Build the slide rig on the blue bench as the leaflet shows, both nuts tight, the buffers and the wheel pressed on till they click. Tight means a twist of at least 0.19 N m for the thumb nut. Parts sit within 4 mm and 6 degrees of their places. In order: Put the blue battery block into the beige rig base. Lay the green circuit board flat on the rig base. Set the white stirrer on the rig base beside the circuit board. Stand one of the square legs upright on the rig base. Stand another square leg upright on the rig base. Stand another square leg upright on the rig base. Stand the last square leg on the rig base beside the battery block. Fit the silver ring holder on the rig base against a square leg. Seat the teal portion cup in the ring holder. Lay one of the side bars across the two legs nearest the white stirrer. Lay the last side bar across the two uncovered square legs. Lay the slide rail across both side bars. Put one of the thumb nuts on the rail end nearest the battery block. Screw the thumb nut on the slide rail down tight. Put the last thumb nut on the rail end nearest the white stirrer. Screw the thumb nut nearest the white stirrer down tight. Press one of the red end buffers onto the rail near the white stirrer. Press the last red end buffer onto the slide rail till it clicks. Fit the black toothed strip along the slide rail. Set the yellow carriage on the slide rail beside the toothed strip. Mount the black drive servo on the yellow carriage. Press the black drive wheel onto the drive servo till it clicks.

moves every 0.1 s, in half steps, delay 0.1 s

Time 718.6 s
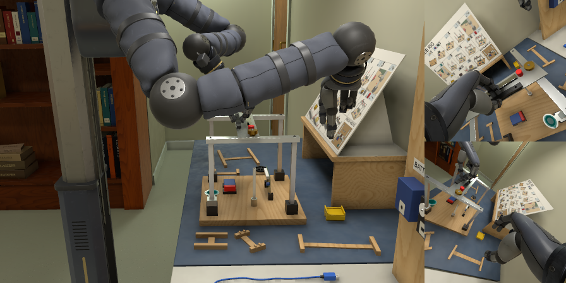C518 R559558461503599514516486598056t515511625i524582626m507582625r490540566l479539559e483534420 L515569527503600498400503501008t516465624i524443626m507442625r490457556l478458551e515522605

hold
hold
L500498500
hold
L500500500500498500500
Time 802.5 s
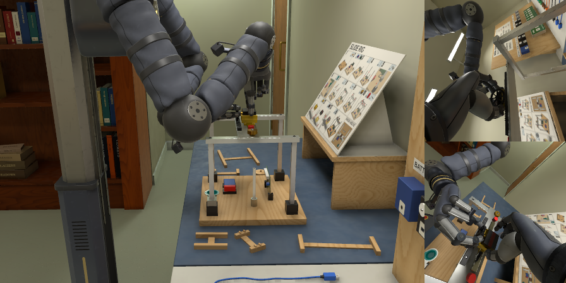C518 R523563527501600500501500600033t515514624i515580625m506543575r490540566l479539560e485548445 L513566527600500499501542591037t515479624i524427625m506427625r490457556l478458551e483543622

hold
hold
Rt500504500i500496500
Rt500505500i500495500
R500500500t500505500i500495500
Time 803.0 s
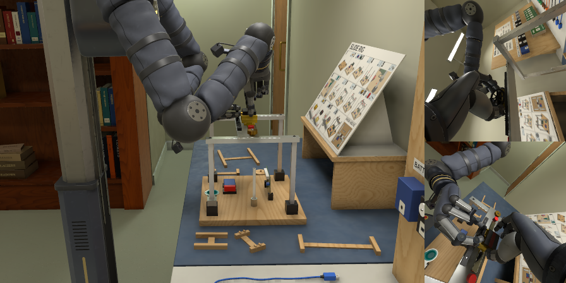C518 R523563528501600500501500600028t515517624i515576625m506543575r490540566l479539560e485548445 L513566527600500499501542591037t515479624i524427625m506427625r490457556l478458551e483543622

Rt500504500i500495500
Rt500504500i500495500
Rt500499500i500495500
Rt499500500i500499500
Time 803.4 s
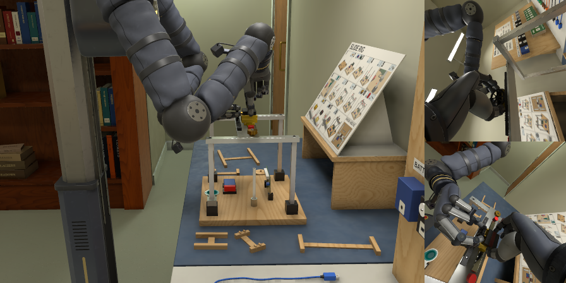C518 R523563528501600500501500600024t515518625i515572626m506543575r490540566l479539560e485548445 L513566527600500499501542591037t515479624i524427625m506427625r490457556l478458551e483543622

Rt500510498i501491498m500500498r500500498l500500499
Rt501521495i502482495m500500497r500500497l500500497
Rt502527493i503476493m500500497r500500497
Rm500500497r500500497l500500497
Ri504475492m500500497r500500497
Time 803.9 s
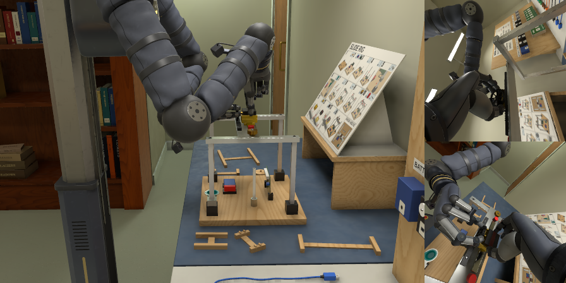C518 R523563528501600500501500600020t515521624i515570625m506543571r490540563l479539557e485548445 L513566527600500499501542591037t515479624i524427625m506428625r490457556l478458551e483543622

Rm500500497r500500497l500500498
Rm500500497r500500497l501501498
hold
Rt503527492i503474491m500500497r500501497l500501498 Lt500487498i498507499m500507498
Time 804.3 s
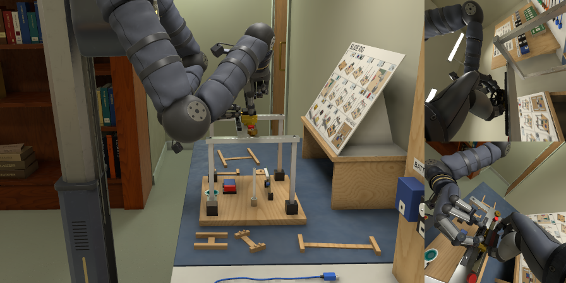C518 R523563528501600500501500600021t515521624i516570625m506544567r490540559l479540554e485548445 L513566527600500499501542591037t515479624i524427625m506427625r490457556l478458551e483543622

Rt503529492i503473491m500500497l500500498 Lt501478495i498511498m500511497r500500501l500500501
Rm500500497l500500498 L503500500t502473492i498514497m500514495
Rm500501498r499501499l500501499 Lt502472492i498515497m500515495r500499500
L503500500t502472492l501500500
